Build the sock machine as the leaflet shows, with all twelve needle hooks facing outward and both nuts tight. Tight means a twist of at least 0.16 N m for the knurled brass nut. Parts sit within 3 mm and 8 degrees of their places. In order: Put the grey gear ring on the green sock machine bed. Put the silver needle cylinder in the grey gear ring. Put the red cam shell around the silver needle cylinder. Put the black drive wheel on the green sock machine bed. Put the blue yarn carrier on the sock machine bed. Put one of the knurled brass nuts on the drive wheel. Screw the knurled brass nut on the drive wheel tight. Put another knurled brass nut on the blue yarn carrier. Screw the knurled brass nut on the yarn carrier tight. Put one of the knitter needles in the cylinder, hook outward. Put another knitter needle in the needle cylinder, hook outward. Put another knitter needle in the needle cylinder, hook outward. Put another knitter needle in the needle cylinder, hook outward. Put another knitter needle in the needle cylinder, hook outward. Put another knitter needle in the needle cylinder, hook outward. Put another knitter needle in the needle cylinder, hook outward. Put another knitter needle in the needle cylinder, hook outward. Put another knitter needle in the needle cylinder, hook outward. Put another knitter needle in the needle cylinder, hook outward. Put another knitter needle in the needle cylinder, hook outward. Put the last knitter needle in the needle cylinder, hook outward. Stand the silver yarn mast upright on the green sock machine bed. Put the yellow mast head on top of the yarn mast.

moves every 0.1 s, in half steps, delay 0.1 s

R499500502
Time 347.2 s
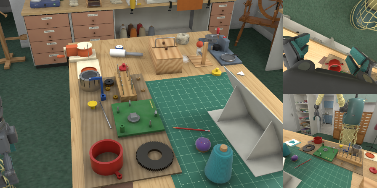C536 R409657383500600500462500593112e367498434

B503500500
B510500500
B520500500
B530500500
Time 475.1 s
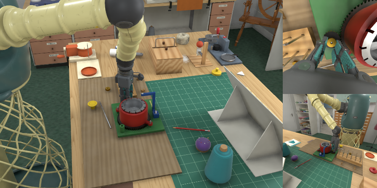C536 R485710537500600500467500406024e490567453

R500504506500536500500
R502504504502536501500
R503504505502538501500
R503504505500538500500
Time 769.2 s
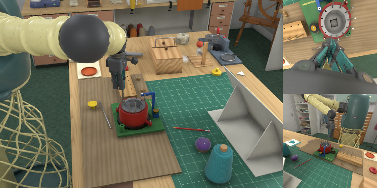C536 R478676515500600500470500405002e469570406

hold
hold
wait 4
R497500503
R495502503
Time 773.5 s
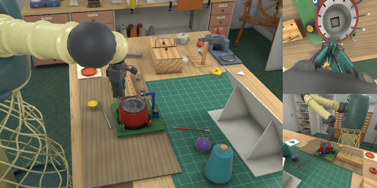C536 R477688515500600500470500405002e472575409

R499498502
hold
R500500500
hold
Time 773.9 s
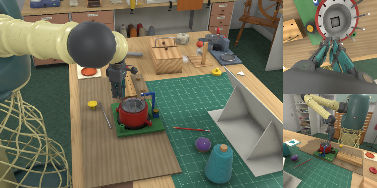C536 R477688515500600500470500405010e472575409

hold
hold
hold
R499486502
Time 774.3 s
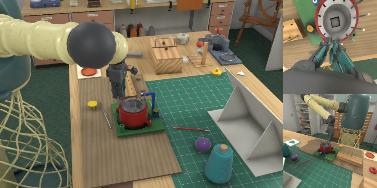C536 R477688515500600500470500405010e472575409

R499470502
R499454502
R499446504500502500500
R498454520498508499500e502480507
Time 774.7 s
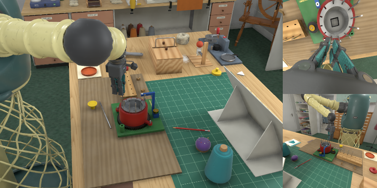C536 R477680515500600500470500405010e470571406

R498468538500516500500
R497482561499526502500
R495486578499532502506
R494492588500534500500e544478592
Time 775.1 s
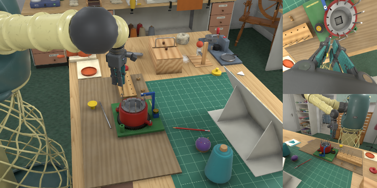C536 R477675525500600500456500410010e474568413

R492496588500536500500
R494500585500536500500e539490592
R494502585501536498500
R494506585501536498500e530496590
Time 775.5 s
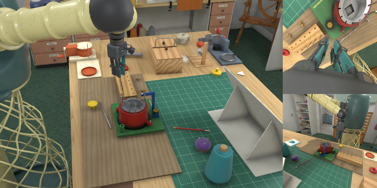C536 R476674544500600499434499425016e483563434

R493508587502534501500
R493508587502534501500e523502589
R494508585501536498500
R494514585501536498500e519506591
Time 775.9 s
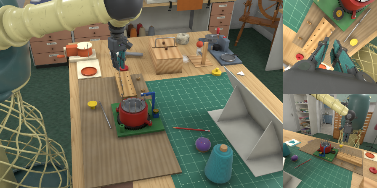C536 R475676564500600499415499448016e490562460

R493518587501534498500
R493524587500534500500e513516591
R496532584500534500500
R498546562503526500500
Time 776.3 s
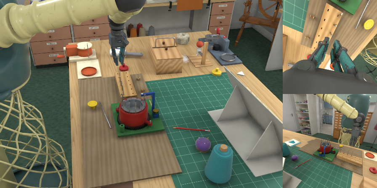C536 R473682583500600499404499472016e493565481

R498558538503516500500e509538548
R500558516501508498500
R500546503
R500524500
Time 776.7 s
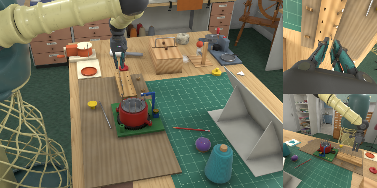C536 R473692588500600499402500480016e494571488

hold
hold
R498500499
hold
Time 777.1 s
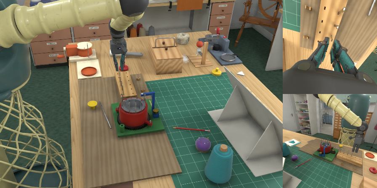C536 R473694588500600499402500479016e494572489

R500500500
hold
R501498498
Re502508491
hold
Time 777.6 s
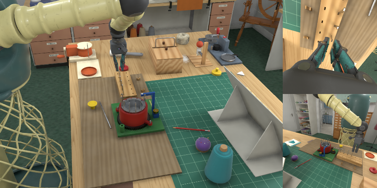C536 R473694588500600500402500479016e494573488

hold
hold
R496514502
R494526500
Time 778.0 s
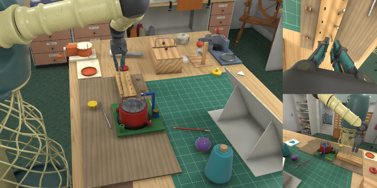C536 R473695588500600500402500479016e495574489

R494532500
R499530502
R500524500
R500516500
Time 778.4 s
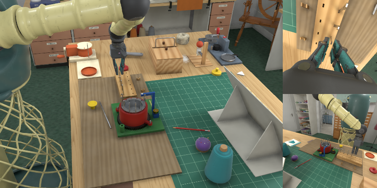C536 R473701588500600499402500479016e495576491

hold
R500502500
hold
hold
R500500500500500500484
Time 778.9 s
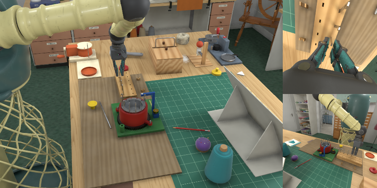C536 R473702588500600499402500479016e495577491

hold
hold
hold
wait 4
R499478502e499492489
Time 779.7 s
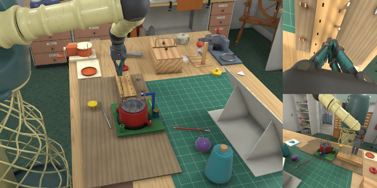C536 R473702588500600499402500479002e495577491

R499452502
R498426499e493458478
R498410499
R499406502e488448474
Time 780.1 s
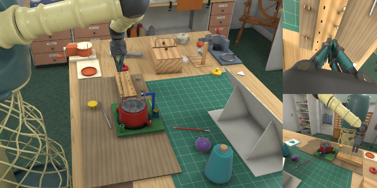C536 R473693588500600500402500479002e494572488

R498410499
R501416487499498502500e488456463
R505424470500494500500
R509440447500488500500
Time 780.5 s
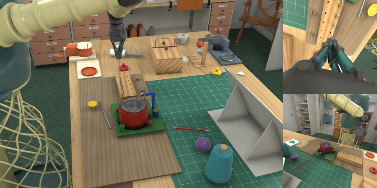C536 R473672586500600500402500478002e491559478

R511454430499482502500e489482416
R513464418499482502500
R514470414499480502500e485494402
R514478411499480502500
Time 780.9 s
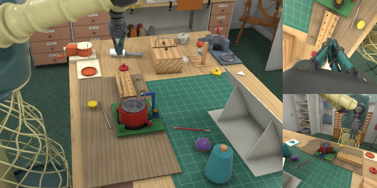C536 R476662571500600500406500466002e487556458

R513486410499480502500e478506401
R515494410498478499500
R517500408498478499500e472518401
R515500407498478499500
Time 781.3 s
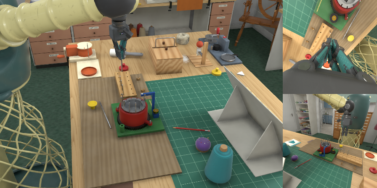C536 R478659554500600500412500453002e483557442

R515500407497478500500e464522402
R515500407497478500500
R514504411498478499500
R511524430498484499500e472532432
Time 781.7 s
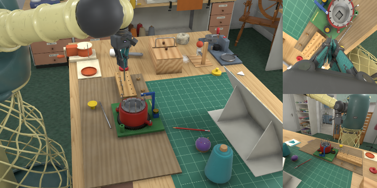C536 R482659531500600500422500438002e473563415

R507544456497490500500
R504540480
R503524497500498500500
R497516503
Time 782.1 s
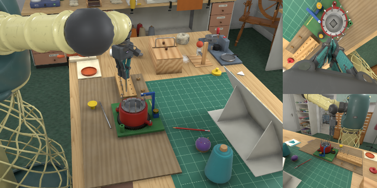C536 R484666522500600499426500433002e471567410

R497520500
R500524500
R500526503
R499524502
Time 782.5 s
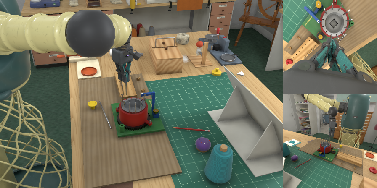C536 R483671522500600500426500432002e473569412

R497522500e506514502
R497518500
R499512502
R500506503
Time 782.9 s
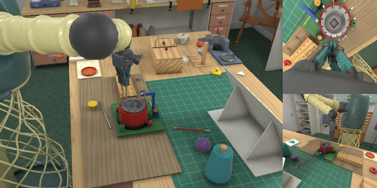C536 R483676522500600500426500432002e474571412

hold
hold
hold
hold
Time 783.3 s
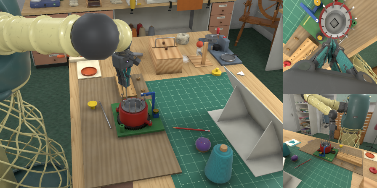C536 R483676522500600500426500432002e474571412

R497502500
R494502500
hold
hold
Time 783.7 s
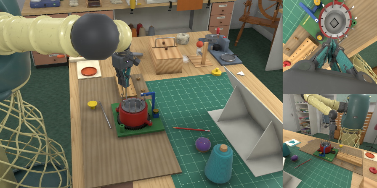C536 R483677522500600500426500432002e474571412

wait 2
R500502500
R499504502
R499508502
R499508502
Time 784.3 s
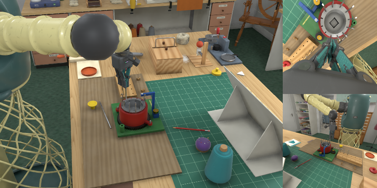C536 R483677522500600500426500432002e474571413

hold
hold
hold
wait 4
R499504502
